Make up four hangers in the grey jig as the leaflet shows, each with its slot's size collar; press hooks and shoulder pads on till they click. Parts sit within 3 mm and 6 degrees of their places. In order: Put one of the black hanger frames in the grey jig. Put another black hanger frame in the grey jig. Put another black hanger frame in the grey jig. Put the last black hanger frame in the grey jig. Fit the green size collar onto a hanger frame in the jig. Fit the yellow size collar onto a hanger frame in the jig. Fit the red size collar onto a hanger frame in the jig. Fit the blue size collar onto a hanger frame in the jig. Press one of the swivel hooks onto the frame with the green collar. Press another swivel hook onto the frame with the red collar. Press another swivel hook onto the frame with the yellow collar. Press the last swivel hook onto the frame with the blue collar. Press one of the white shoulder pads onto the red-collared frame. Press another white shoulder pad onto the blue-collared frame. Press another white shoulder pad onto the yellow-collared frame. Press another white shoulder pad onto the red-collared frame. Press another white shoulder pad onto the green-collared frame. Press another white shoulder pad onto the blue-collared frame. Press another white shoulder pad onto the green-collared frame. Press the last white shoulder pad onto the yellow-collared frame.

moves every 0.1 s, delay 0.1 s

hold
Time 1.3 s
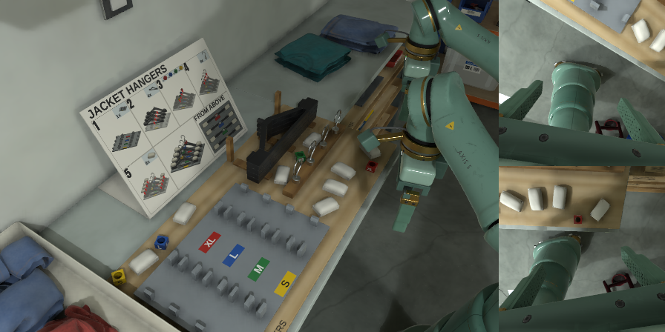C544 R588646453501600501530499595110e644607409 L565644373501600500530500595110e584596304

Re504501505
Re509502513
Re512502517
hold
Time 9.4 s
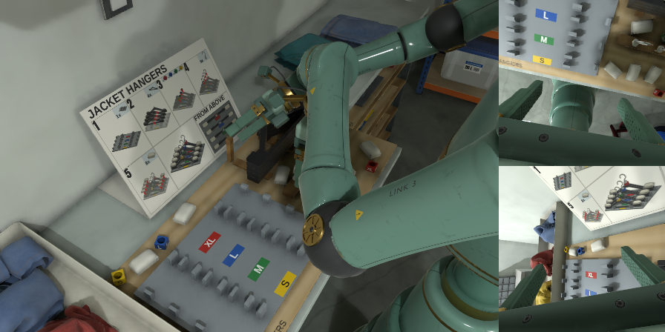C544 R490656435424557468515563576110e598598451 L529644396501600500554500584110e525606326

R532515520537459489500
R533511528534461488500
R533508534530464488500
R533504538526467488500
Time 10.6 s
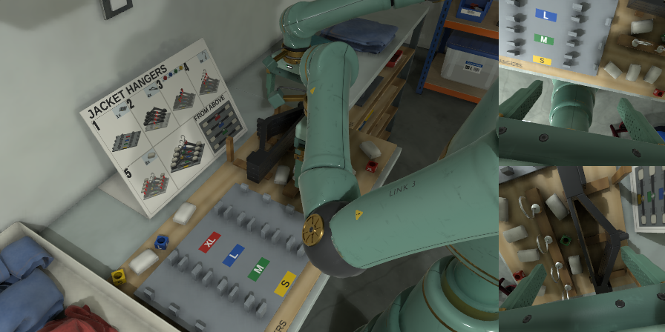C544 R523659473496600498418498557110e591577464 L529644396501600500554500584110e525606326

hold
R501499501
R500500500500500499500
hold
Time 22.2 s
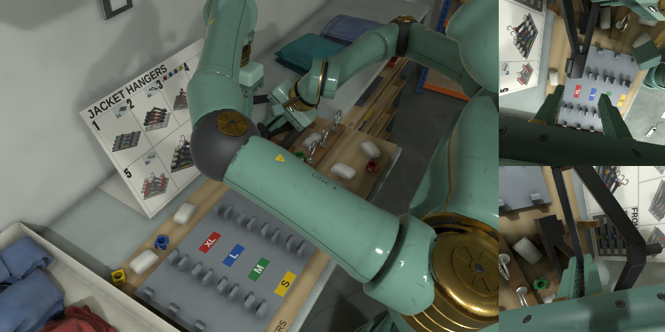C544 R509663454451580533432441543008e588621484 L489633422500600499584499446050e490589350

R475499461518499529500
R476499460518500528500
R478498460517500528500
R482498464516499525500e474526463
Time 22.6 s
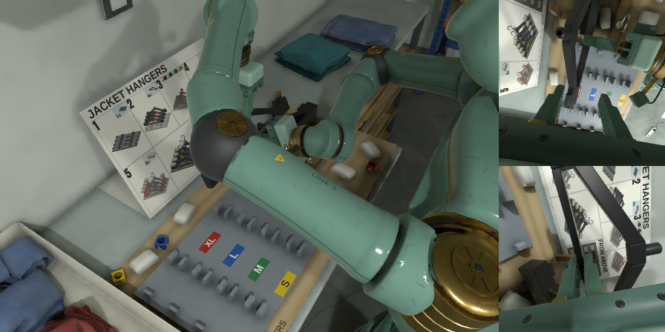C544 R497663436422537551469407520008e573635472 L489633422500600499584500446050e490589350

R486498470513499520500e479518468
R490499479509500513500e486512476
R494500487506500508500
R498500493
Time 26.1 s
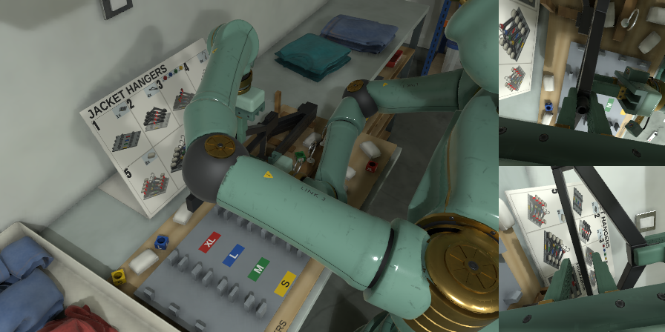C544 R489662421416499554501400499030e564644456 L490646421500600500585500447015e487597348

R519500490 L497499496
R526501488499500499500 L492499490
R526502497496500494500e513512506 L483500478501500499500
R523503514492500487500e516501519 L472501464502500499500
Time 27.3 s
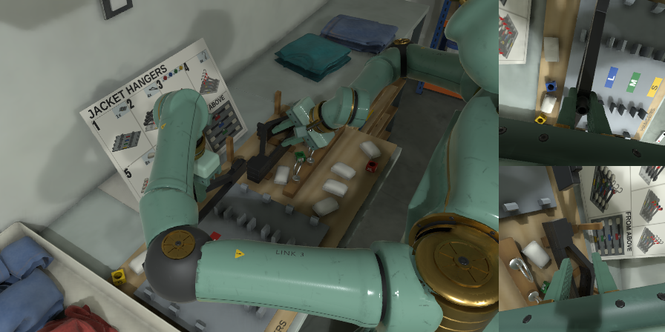C544 R517666449442572538439431538030e594631485 L469665395503600503584499446015e477612321

R523503542481500473500 L500512499
R516511536483501474500
R507520528485501477500
R500525520488500482500 L500499500
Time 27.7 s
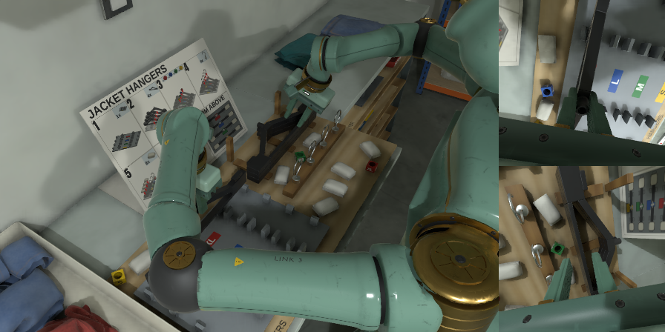C544 R525667466472594518420467550030e604623490 L469672395503600503584499446015e477617320

R497523513492500487500
R497516507496500492500
R499508503498500496500
R500503501
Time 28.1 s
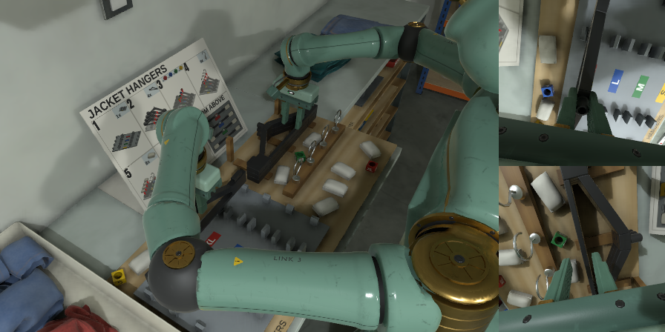C544 R525678474498600502415497553030e597625487 L469672395503600503584499446015e477616321

hold
hold
hold
hold
R501506500 L500508500
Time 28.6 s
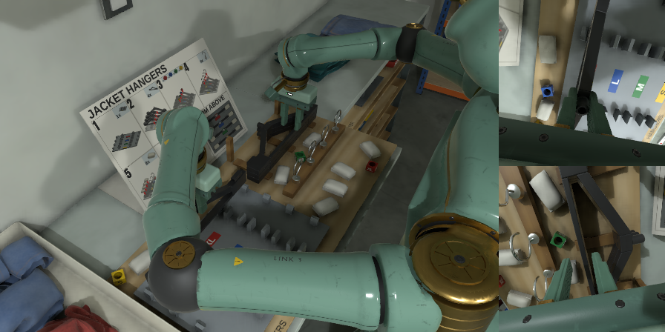C544 R525679474499600501415499553030e596625487 L469672395503600503584499446015e477616321

R501514501 L499516500501500500500
R500519501 L498517498
R500519500 L498512496500500500500
R500516499 L499509498498500501500
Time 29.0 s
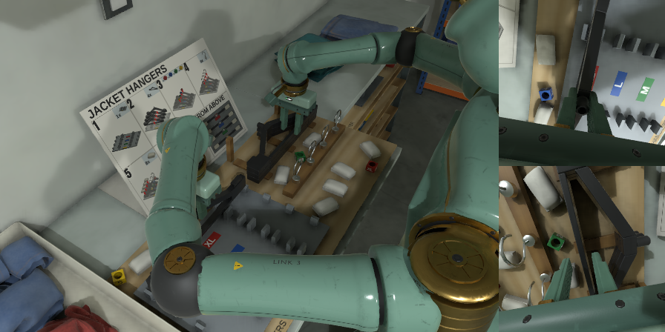C544 R525684475499600501416499554030e597628487 L469677395503600504584500446015e477620320

R501511500500500500470 L500507500497500502500
R500506501 L501506501497500502500
L501505502497500502500
hold
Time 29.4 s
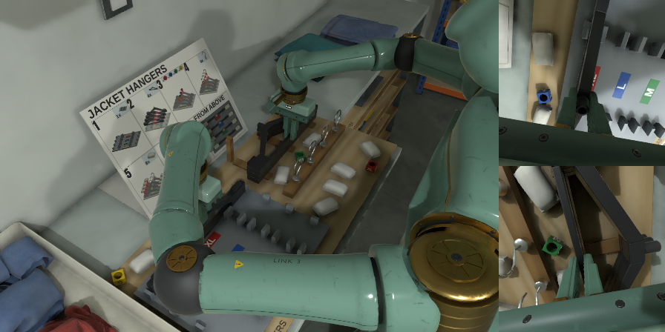C544 R525689475499600501415499553008e597631486 L469681395501600501584499446015e478621322

L501500501
hold
hold
R501491499 L500499500500500500527
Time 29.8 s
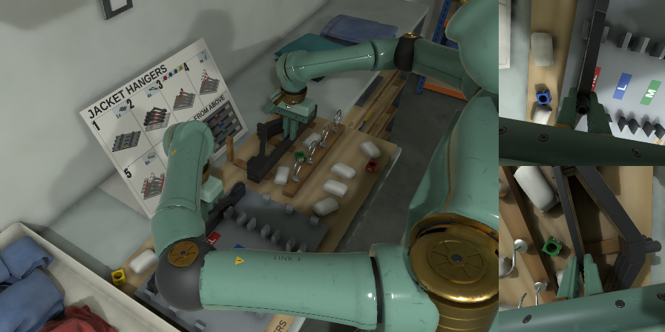C544 R525689475499600501415499553008e597631486 L469682395500600499584499446015e478621324

R501480499 L500498500
R500461499 L501490499
R500448498 L501480499
R495448494503500504500 L501465500
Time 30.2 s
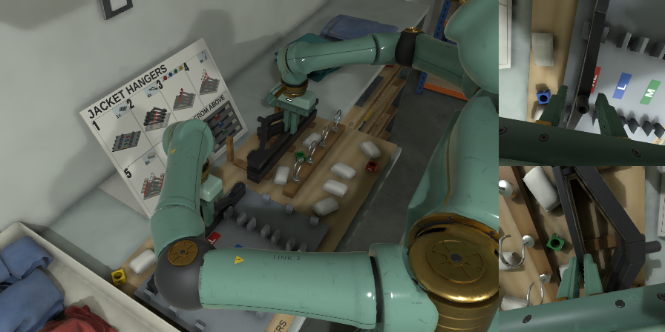C544 R525683475499600501416499553008e597626487 L469681395500600499584499446042e478620323

R489457487506500509500 L502452502
R483474478511500516500 L509444510
R477489470515500523500 L515441519
R473498464517500527500 L520441523
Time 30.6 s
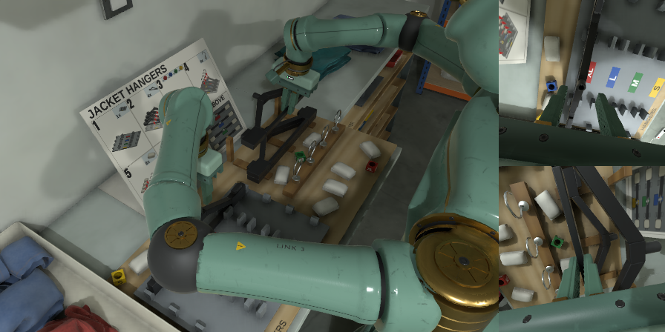C544 R520663469486598511417482553008e596618488 L470661397500600500584500446042e478609325

R472501461518499528500 L522443523
R471501460518499529500 L522450525
R472501460518499530500e474532481 L523461527
R473501460518500530500 L522478529
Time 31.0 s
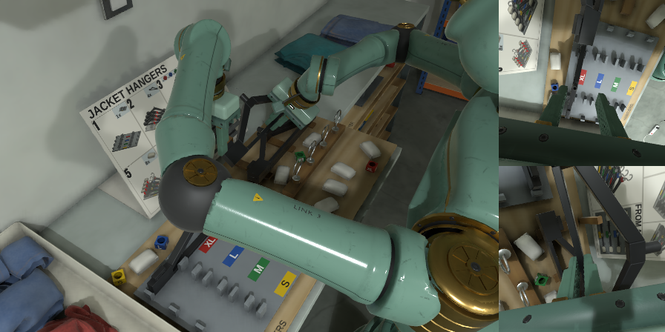C544 R509663453449579535433438542008e589625484 L479637407500600499584499446042e483592336

R474501459519500529500 L520493529
R475499457519500529500 L514501522
R476498458518499529500 L509503512
R480497462516499525500e474521463 L504502505
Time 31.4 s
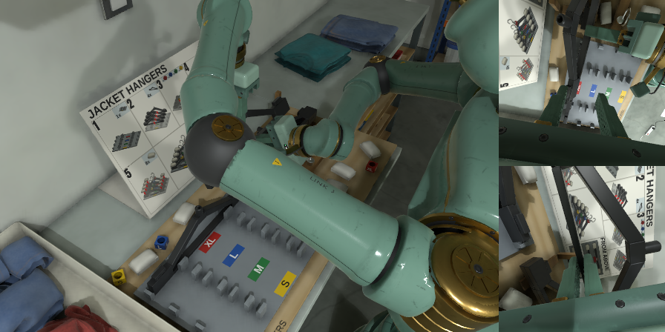C544 R497664436423539551467408521008e576641471 L487632419500600499584499446042e489588348

R484497468514500521500e478513467
R489498478510500515500
R494498486506499509500
R498499494
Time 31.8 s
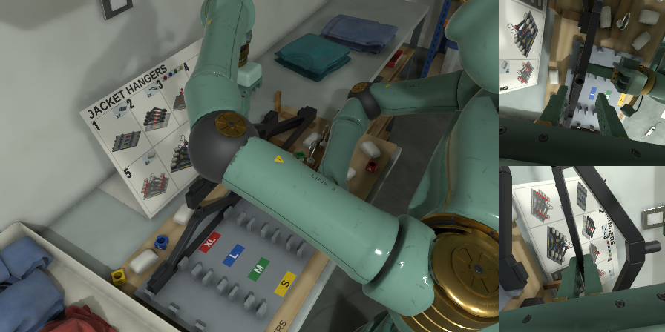C544 R490663423417505555496400503008e567648457 L488632421500600499584499446042e489589349

R500500498501500501500
hold
hold
L501505500
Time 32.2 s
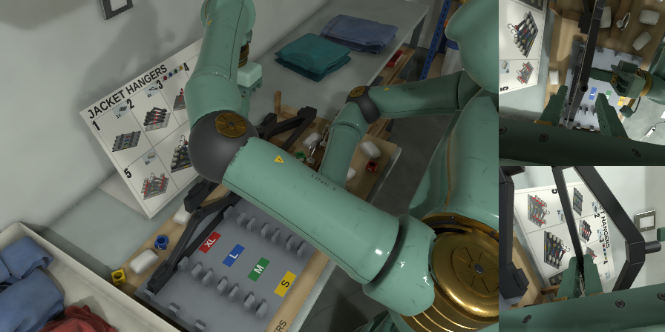C544 R489663421416498554502400499008e566648456 L488633421500600499584499446042e489589349

L502511501
R500499500 L502517501500500501500
L502521501
L501522500
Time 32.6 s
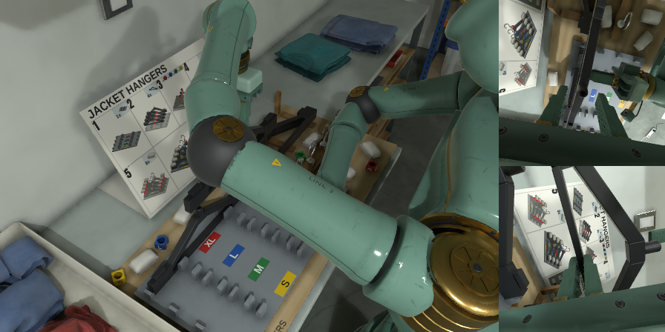C544 R489663421416498554501400499008e566648456 L488637421500600499584500446042e489591349

L501520499
L501515499
L501508500
L501503500
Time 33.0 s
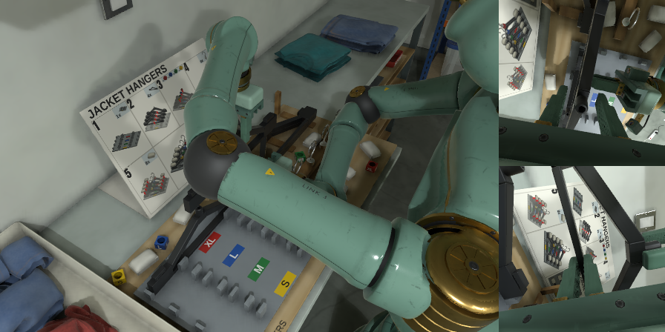C544 R489663421416498554501400499008e566648456 L489646421500600499584500446042e487596349

hold
hold
L500499499500500500460
L500499499500500500460
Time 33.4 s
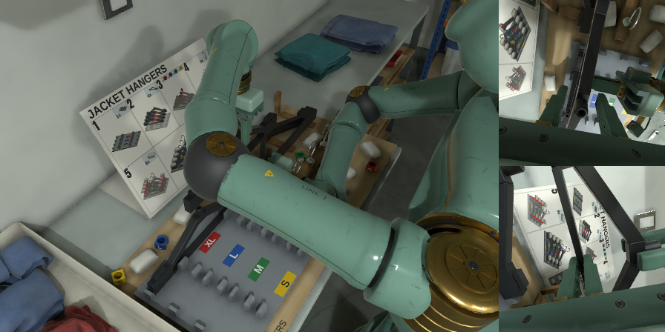C544 R489663421416498554501400499008e566648456 L489647421499600499584500446042e487597349

L500499500500500500478
hold
hold
hold
